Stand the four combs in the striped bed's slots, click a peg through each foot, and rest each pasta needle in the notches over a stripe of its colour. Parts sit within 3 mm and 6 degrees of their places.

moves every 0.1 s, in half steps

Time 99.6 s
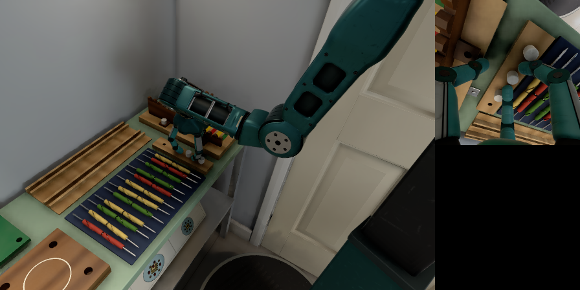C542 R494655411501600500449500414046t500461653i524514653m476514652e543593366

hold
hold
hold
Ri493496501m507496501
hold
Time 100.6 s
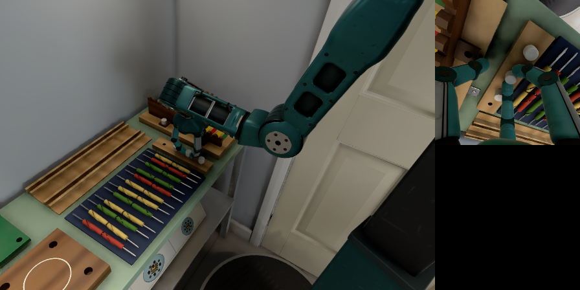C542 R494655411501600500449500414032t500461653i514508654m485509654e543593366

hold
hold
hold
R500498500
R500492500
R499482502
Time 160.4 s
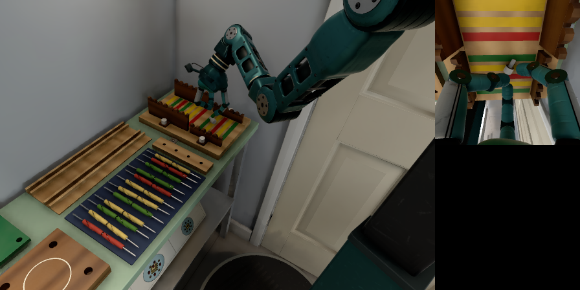C542 R508644451501600505587497550016t500497638i520512652m480512653e546597396

Rt500514492
Rt500514492
Rt500513491
Rt500512491
R500494500t500513484e500494500
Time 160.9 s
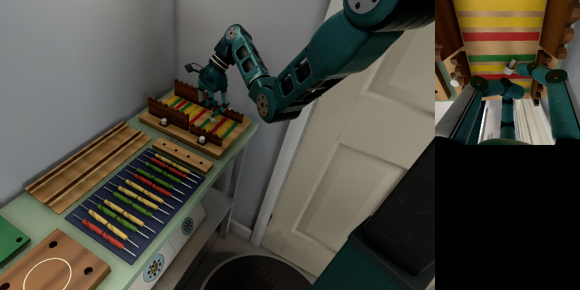C542 R508644451501600505587497550027t500518624i520512652m480512653e546597396

R500488500t500512485e500486500
R500486500t500508489e500486500
Rt500503493e500492500
hold
Rt500500496
Rt500500496
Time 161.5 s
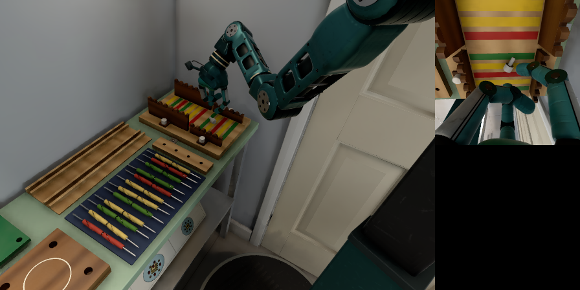C542 R508642451501600505587497550033t500528609i520512652m480512653e546594396

Rt500500496
R500500500502498501500t500500496
R501500498506490502500t500500498
R502502497514478505500
R504506495520468507500
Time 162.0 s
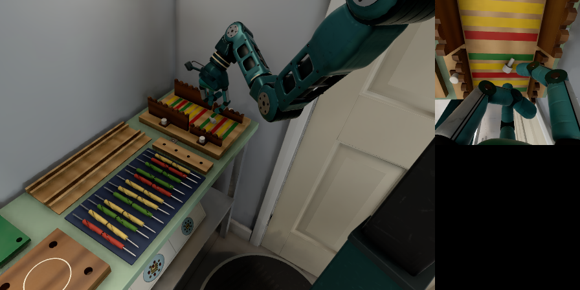C542 R508642451499600509583496556034t500528603i520512652m480512653e547595395

R504508495527462508500t500501501
R505510494532456507500t500501502
R503510492536452505500
R505508494536450502500t500500502
R504506495536450499500
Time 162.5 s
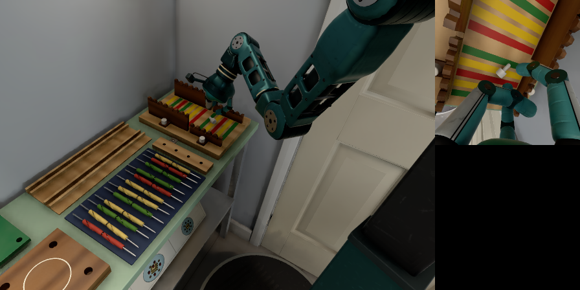C542 R509644450485593533556480580034t500529605i520512652m480512653e550600385

R506504495535450497500
R506502495536450492500
R506500495536450489500
R508500493535450487500
R509498494535450484500
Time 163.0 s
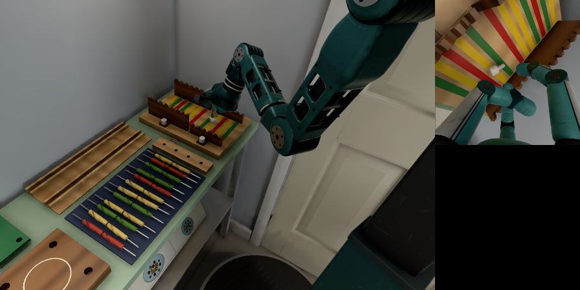C542 R510645449472581551516451586034t500529606i520512652m480512653e554603375

R509496494533450483500
R509496494533452480500
R509498494531456479500
R509500494530460480500
R508504496525468484500
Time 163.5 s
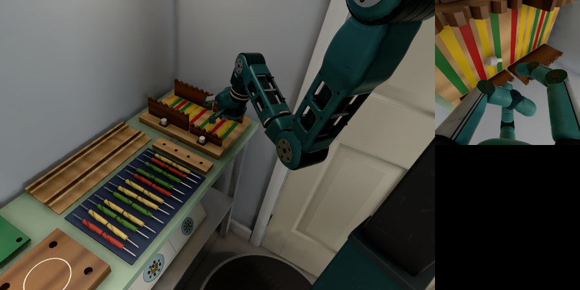C542 R512644448462572559477431569034t500529606i520512652m480512653e556605367

R504512498518478489500
R501516498512488494500
hold
hold
hold
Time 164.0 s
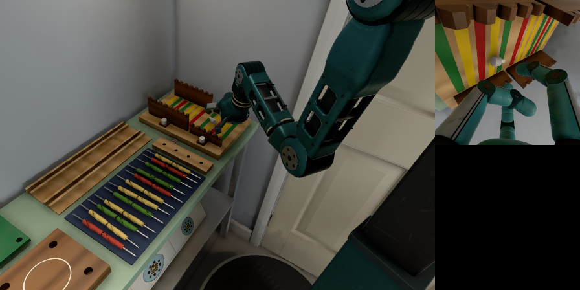C542 R513646448459567561463426556034t500529606i520512652m480512653e558605363

R500516500
R500530500
R501540498
R501540498
R501536498
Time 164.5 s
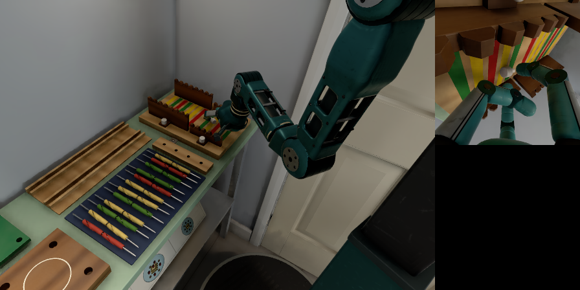C542 R513654448459567562463426556034t500529606i520512652m480512653e558605363

R501526498
R501514498
hold
hold
hold
Ri493496501m507496501
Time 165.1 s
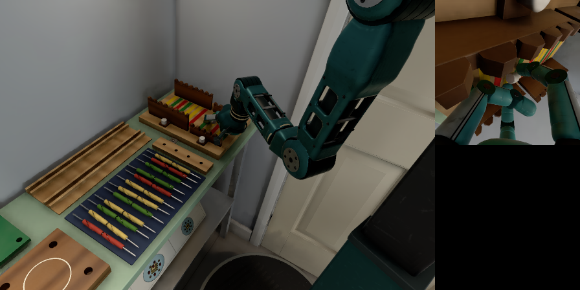C542 R513657447459567562463426556034t500529606i520512652m480512653e559605362

hold
Ri492495500m508495500
Ri490494497m510494497
Ri489493496m512493496
hold
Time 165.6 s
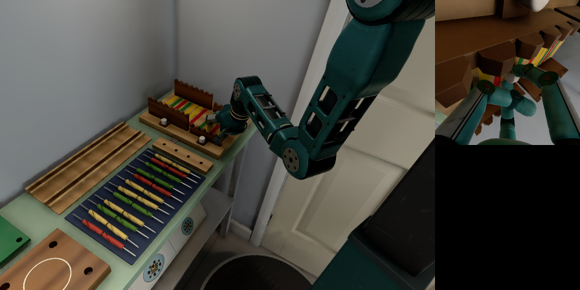C542 R513656448459567562463426556025t500529606i515508654m485508654e559605362

Rm511494495
hold
Ri489494495
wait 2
R500498500501500498500
R500494500
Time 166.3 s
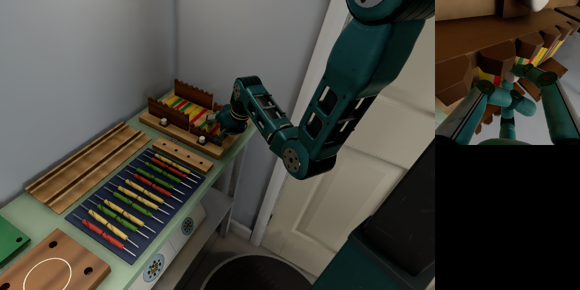C542 R513656447459567562462426556025t500529606i515508655m486508655e559605362

R500484500
R502476501
R502468501
R500466500
R500466500
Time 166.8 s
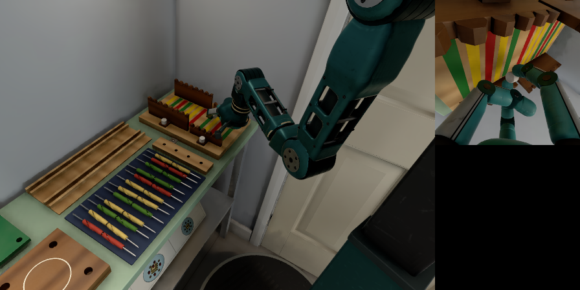C542 R513649447459567562462426555025t500529606i515508655m486508655e559605362

R500470500
R500480500
hold
hold
hold
R500496500
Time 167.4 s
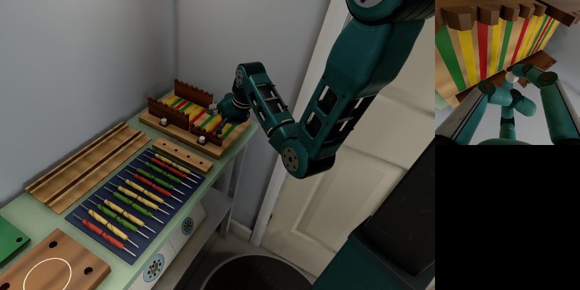C542 R513646447459567562462426555025t500529606i515508655m486508655e558605363

R500486500e500486500
R500472500e500470500
R500458500e499458502
R500448500e499456502
R500446500e499456502
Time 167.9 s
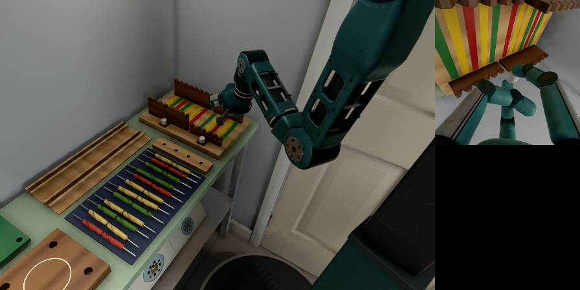C542 R513638447459567562462426555025t500529606i515508655m486508655e558598363

R500452500e499456502
R500458500e500456500
R500456500e500456500
R500456500e500456500
R500456500e500456500
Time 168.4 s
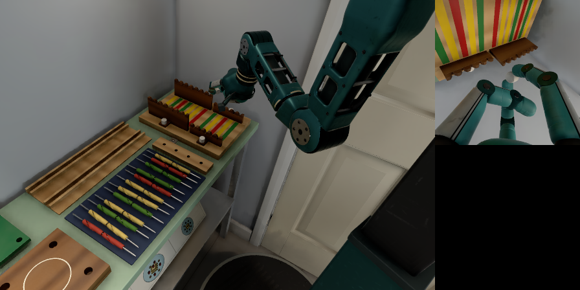C542 R513626447459567562462426555025t500529606i515508655m486508655e558587363

R500458500e500456500
R500458500e500456500
R500462500e500456500
R500474500e501462498
hold
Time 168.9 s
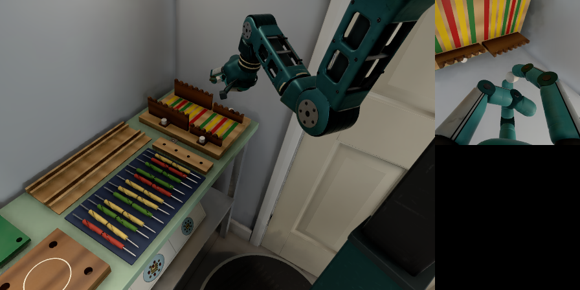C542 R513616447459567562462426555025t500529606i515508655m486508655e558576363

hold
hold
hold
hold
R495502496495506506500
